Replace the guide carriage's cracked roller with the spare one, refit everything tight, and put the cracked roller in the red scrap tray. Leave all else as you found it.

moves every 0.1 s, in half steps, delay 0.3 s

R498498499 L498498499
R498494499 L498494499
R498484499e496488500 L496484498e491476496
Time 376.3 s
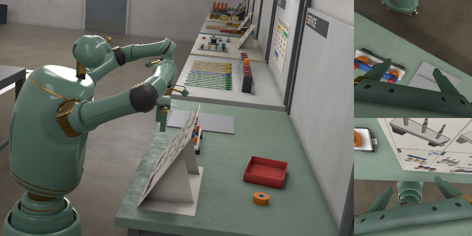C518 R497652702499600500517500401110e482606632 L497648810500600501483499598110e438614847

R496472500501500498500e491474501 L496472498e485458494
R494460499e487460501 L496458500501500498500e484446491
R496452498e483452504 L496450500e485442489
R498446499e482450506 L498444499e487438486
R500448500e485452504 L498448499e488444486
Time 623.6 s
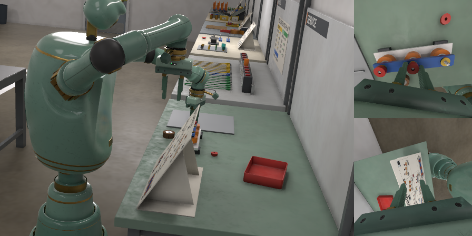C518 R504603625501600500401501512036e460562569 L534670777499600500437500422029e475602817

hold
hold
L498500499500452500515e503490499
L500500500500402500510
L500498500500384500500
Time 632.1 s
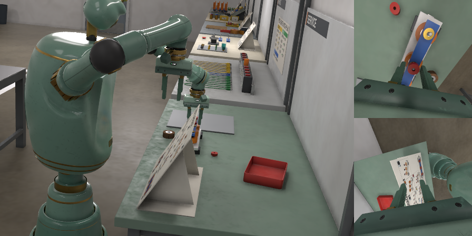C518 R504603625501600501401501512036e460562569 L535671777499600500400499491039e478590815

L500500500500550500500
L498500499500594500500
L502500501501614498500e497506503
L502500501501618498500
L502498501500620500500
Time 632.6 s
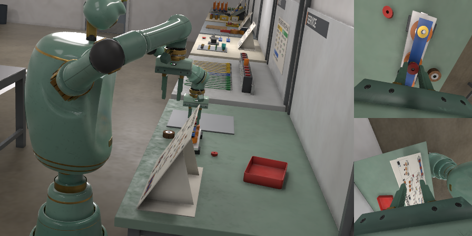C518 R504603625501600501401501512036e460562569 L534671777499600500404499527027e478591815

L502498501500618500500
L502498501498618499500
L500498500498618499500e497504503
L503498499500616500500
L501498498500618500500
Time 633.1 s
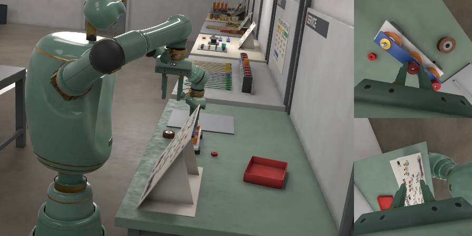C518 R504603625501600501401501512036e460562569 L534671777499600501482499598027e477594816

L501498498498618499500
L501498498498616499500
L501498498498616499500
L502498496498618499500e500504500
L500498496498618499500
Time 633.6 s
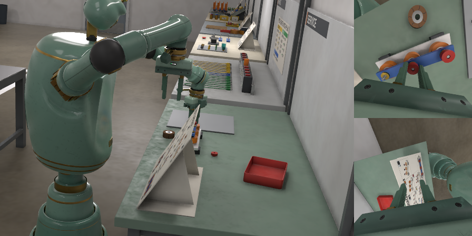C518 R504603625501600501401501512036e460562570 L534671777500600501580500560027e476596816

L499498497500616500500
L499498497499618502500
L499498497499616502500
L499498497499616502500
L497498497499618502500e500502500
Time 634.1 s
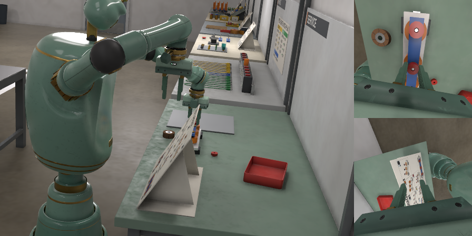C518 R504603625501600500401501512036e460562570 L534671777500600500589500455027e476599817

L499498497499618502500
L498498499499618502500
L498498499500618500500
L498498499500618500500
L498498499500616500500e497502501
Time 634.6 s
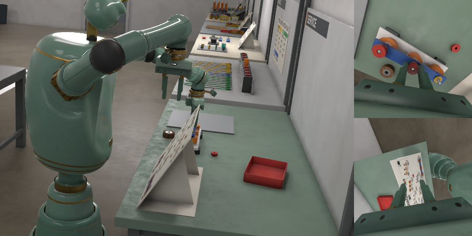C518 R504603625501600501401501512036e460562569 L534671777500600500499500400027e476601817

L497498501500600500515
L497498501499518502512
L498498499500430500500
L500500500500390500500
L500500500500384500500
